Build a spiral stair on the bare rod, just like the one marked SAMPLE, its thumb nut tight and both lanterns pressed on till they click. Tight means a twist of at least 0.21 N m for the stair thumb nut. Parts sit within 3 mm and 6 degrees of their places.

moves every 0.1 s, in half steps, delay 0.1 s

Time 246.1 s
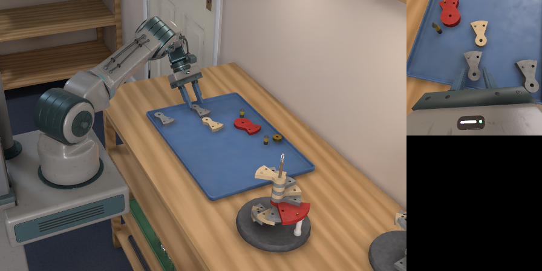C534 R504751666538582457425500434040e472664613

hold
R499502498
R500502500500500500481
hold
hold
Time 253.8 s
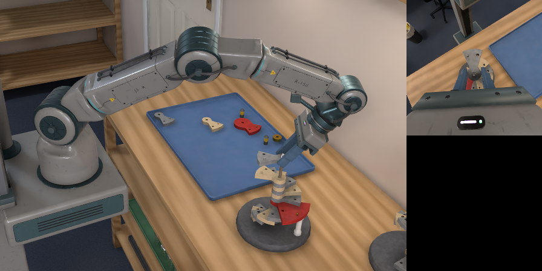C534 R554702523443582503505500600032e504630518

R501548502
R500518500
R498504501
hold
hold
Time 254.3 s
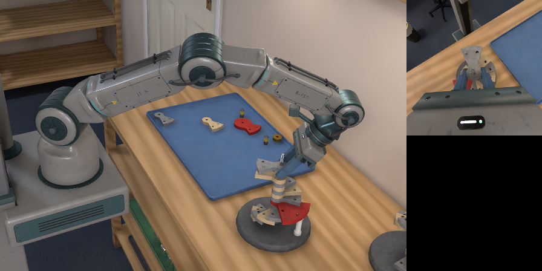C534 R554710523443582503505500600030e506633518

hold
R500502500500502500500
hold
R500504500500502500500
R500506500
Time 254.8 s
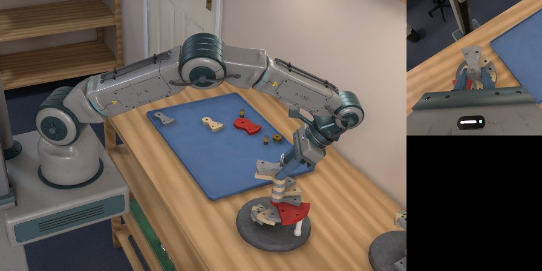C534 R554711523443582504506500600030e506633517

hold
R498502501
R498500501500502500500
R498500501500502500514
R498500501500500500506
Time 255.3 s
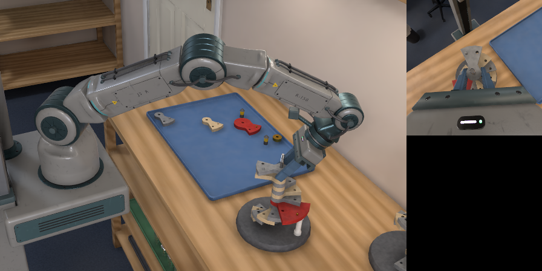C534 R554712523443582504508500600030e506633517

hold
hold
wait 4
R500490500500500500506
R502476499
R503456501
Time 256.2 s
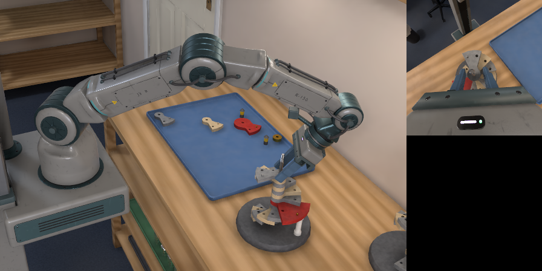C534 R554711523443582504507500600042e505633517

R505440501
R512422505500498500500e496490505
R514418513500492500500
R500446532500480500500
R484482553498470501503
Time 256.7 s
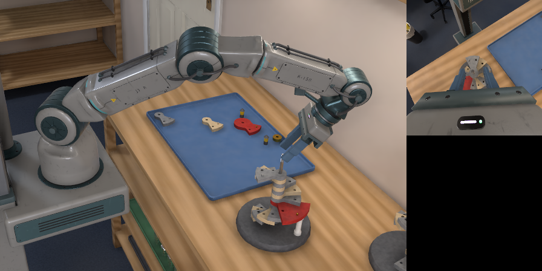C534 R556694524443582503505500600042e504630519

R473502562498464501500
R473506562500464500497
R472504560500464500500
R473504562500464500500
R473504562500464500500
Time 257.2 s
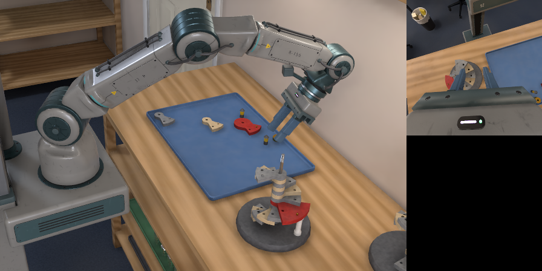C534 R550693539445582485474500597041e500623529

R474504563501464502500
R476504562500464500500e490488531
R476506562500464500503
R476508562500464500500
R477510564500464500500
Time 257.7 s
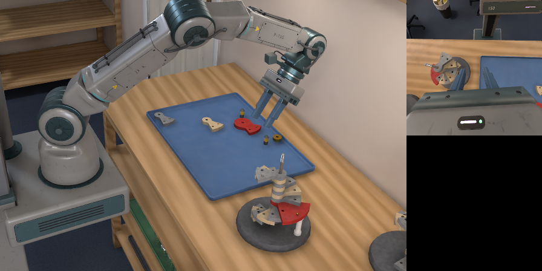C534 R544694556453582467443500582041e497619538

R475512565500464500496
R477514564500464500500
R477516564500464500500
R475518565500464500500
R475522565500462500500
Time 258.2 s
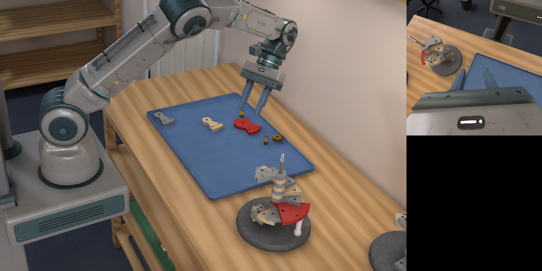C534 R538698573466582453419500559040e494618549

R476524567500464500500
R479526567502464499500e500512537
R479528567502464499500
R477532564500464500500
R475534565500464500500
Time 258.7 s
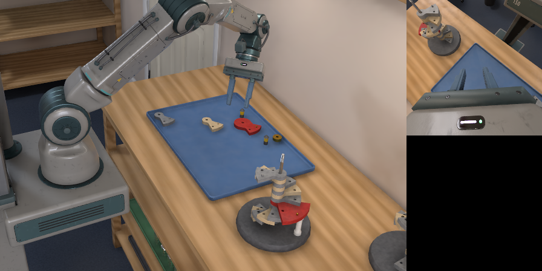C534 R532704591484582445404501528040e493620560

R476534567500464500500
R479536567500464500500
R480538567500464500500
R480542567500464500500
R480542569500464500500
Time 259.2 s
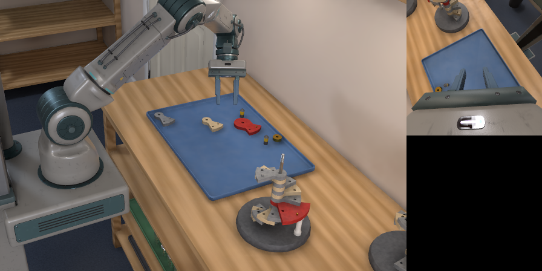C534 R526714609503582442400500494040e491625573

R478542570503464501500e494532545
R477542568503464501500
R478540566500462500500
R475540569500462500500
R476540571502464499500
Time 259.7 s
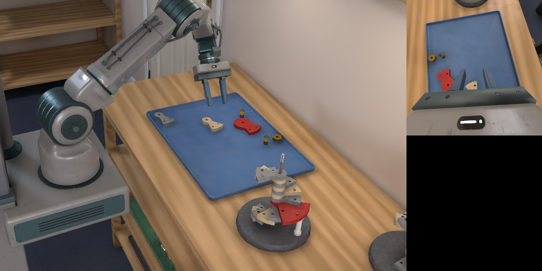C534 R520725628522582447408500461040e489634585

R479542567502466499500e486536540
R479546560500468500500
R484548541500476500500
R491546521502488499500
R497534506
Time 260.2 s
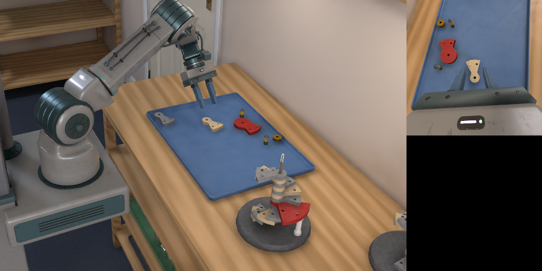C534 R515737645536582455423500436040e485643596

R499522503
R500512500500500500500
R502508499
hold
hold
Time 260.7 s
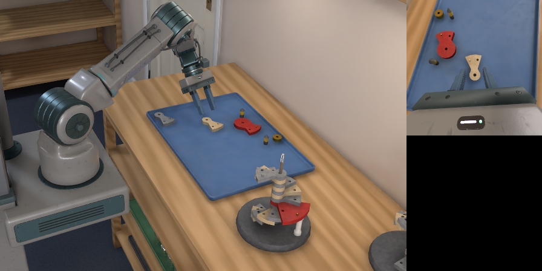C534 R514743646537582456424500435040e485647598

hold
hold
R500516500
R500532500
R500538500
R500532500
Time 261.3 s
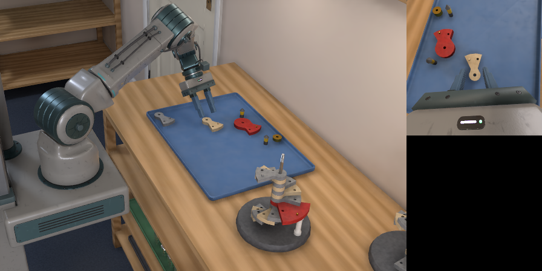C534 R514747646537582456424500435040e485649599

R500522500
R500516500
hold
hold
R500500500500498500481
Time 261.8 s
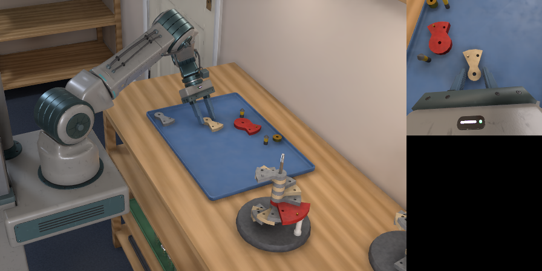C534 R514752646537582456424500435040e485652601

R500500500
R500500500500500500500
hold
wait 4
R500482500
R501462497e505478488
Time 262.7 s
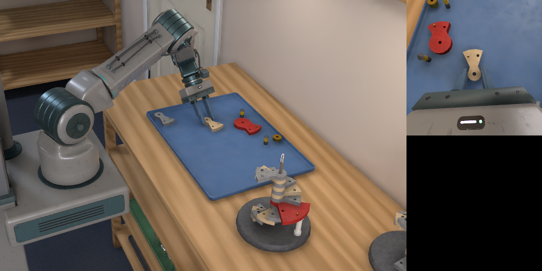C534 R514752646538582456424500435030e485652601

R504442484500506500500
R508434466500514500500
R516430447500522500500
R522430430500528500500
R524432422498532501500
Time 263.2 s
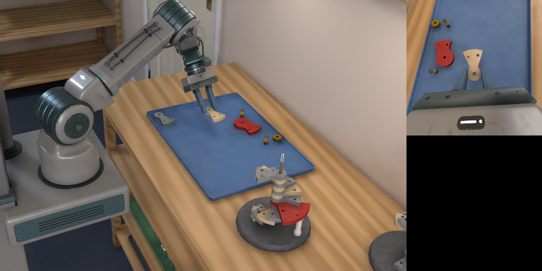C534 R516738639534582454419501442030e487641593

R524432422498532501500e515450438
R524432422500532500500
R525430423500532500500
R526428425498532501500
R527430427498532501500
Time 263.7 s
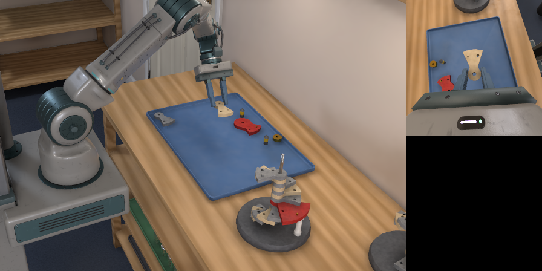C534 R523719618519582446405501468030e490627577

R527432422498532501500
R524434417500532500500
R524438417500534500500e497466439
R526442416500534500500
R529448414498536501500
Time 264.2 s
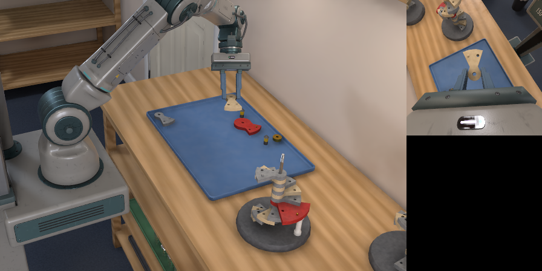C534 R529702597502582443400500497030e488616562

R528452412498536501500
R529460414500536500500
R530468416500538500500
R529476414498538501500
R531482413498536501500
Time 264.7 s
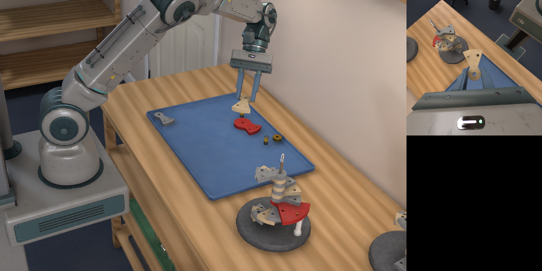C534 R537690574482582446405500531030e488611549

R532490415500536500500e516508456
R532496415500536500500
R531500413499536498500
R529500414499536498500
R527502415500538500500
